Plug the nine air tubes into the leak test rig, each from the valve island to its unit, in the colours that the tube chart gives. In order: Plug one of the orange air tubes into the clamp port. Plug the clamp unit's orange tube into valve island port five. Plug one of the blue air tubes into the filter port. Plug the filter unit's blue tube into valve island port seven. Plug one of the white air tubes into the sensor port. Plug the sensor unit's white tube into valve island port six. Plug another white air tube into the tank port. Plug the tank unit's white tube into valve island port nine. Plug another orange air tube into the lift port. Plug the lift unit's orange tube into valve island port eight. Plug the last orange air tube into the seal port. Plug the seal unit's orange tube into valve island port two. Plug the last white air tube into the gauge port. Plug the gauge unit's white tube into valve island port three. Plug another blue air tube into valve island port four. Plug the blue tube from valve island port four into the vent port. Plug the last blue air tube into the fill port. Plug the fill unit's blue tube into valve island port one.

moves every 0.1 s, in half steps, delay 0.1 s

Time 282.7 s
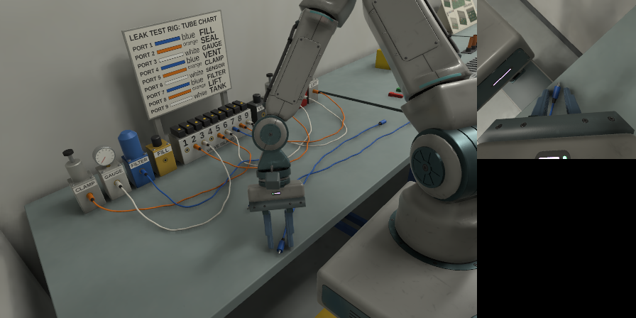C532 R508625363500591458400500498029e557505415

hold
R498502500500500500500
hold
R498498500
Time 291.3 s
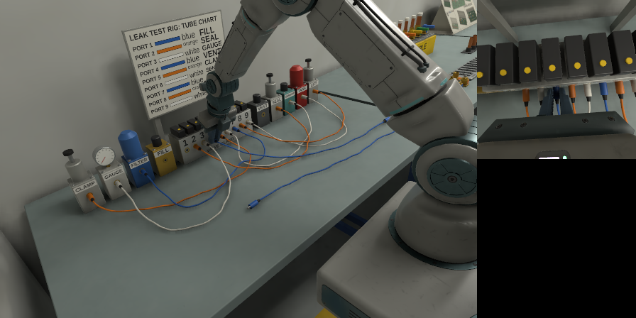C532 R466614469472590534578500563011e527507397

hold
hold
R508490494
R521472482500502500500
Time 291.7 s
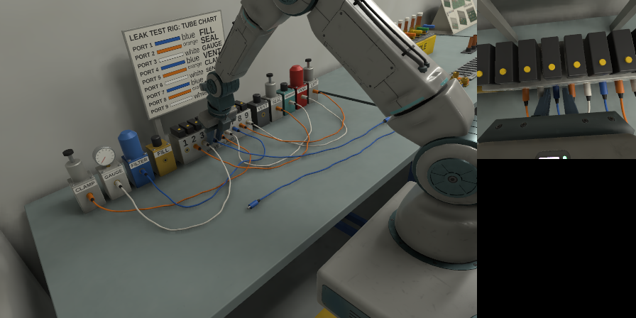C532 R466613469472590534578500563023e527507397

R549462483500510500500
R585470496500524500500
R610482512498534500500
R620490521499540498500
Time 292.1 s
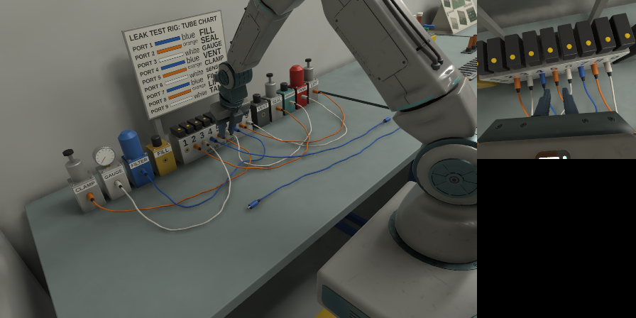C532 R480607466477590537585500553023e533500391

R623496526500542498500
R623498526500542500500
R623496526500542500500
R625496526498542500500
